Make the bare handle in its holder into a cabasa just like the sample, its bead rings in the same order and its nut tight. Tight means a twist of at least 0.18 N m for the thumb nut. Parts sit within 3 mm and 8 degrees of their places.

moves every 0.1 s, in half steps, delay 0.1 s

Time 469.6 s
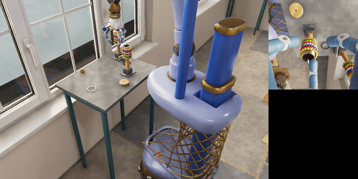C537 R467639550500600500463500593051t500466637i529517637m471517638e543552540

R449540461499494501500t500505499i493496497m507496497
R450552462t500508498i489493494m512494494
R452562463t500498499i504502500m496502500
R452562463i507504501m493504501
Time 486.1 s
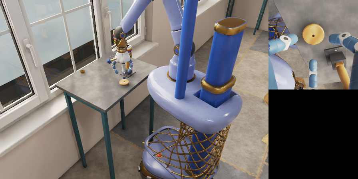C537 R478682533500600499486501599066t500459643i535521643m464520643e528560549

R500534500
R500522500
R500512500
R501504501
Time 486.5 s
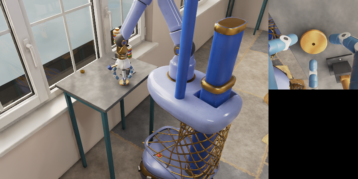C537 R477689533499600499486501599066t500459643i535521643m464520643e524562550

hold
hold
hold
R499504501
R500508503
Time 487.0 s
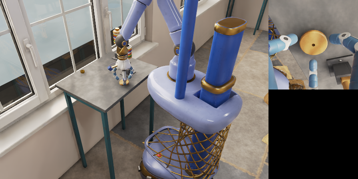C537 R477690533499600499486501599066t500459643i535521643m464520643e523562550

R500510503e493510510
R500512500
R501512499
R501512499t500502498i499499498m502499498
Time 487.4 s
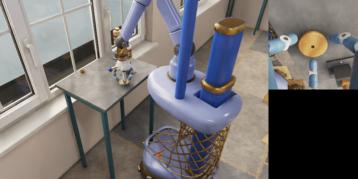C537 R477692533499600499486501599066t500459643i535521643m464520643e522564551

R500510500t500503499i496497499m505498499
R500508500t500501498i499499498m501500498
R500506500
R500504500
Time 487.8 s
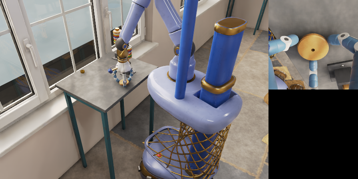C537 R478694533499600499486501599060t500461641i533519641m467519641e520565551

Rm499500500
hold
Rt500502498i498499497m503498497
R499500501t500505494i496498494m505497494
Ri496498494
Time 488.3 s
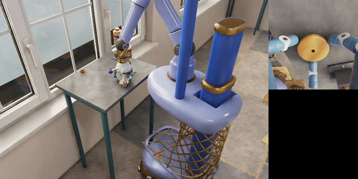C537 R477695533499600499486501599057t500463639i532518638m468518638e520565551

Ri496498494m504498494
Rt500502502i497498500m502499500
Rt500503503i494496500m506496500
Rt500507502i490494500m510494500
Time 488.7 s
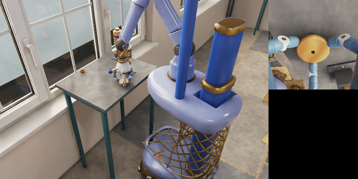C537 R477695533499600499486501599055t500464638i530517636m469517636e520565551

Rt500508500i490494498m511494498
Rt500509498
hold
hold
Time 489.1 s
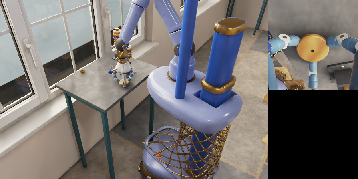C537 R477695533499600499486501599053t500465640i530517637m471517637e520565551

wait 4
R500496500
R501492501
R501490501
R500490500
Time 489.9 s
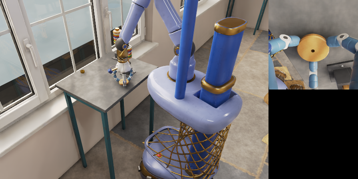C537 R477694533499600499486500599053t500465640i530517637m471517637e521564551

R500490500
R500492500t500509496i490495497m509494497
hold
hold
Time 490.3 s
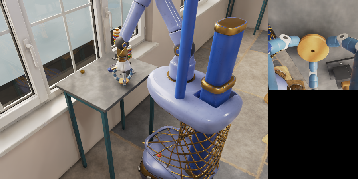C537 R477692533499600499486500599053t500465640i530517637m470517637e522564551

hold
R500498500
R499496501
R494492500
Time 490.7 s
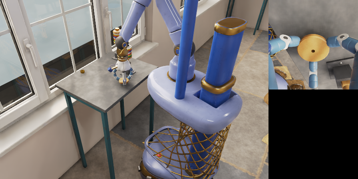C537 R477692533499600499486500599053t500465640i530517637m470517637e522563551

R493488499
R489486500
R487482501
R484476501
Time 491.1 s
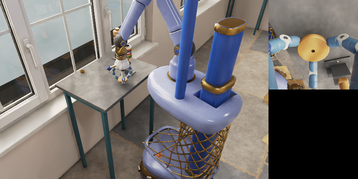C537 R475688533499600499486501599053t500465640i530517637m470517637e523563551

R483470503
R480468503
R479464504
R479460501
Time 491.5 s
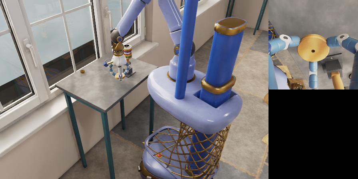C537 R471681534499600499486500599053t500465640i530517637m470517637e526561550

R477458500
R477458500e508498503
R479458501e510498501
R482458501
